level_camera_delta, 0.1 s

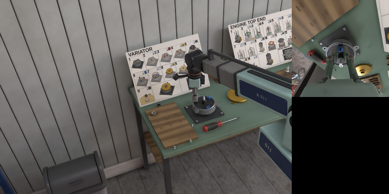R 137 1038 1288, 0 100 0, 18 0 98, 17. Base. Camera 1120, -7 62 78, 99 11 0

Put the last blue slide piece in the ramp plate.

R500500500499501499492 B500500500
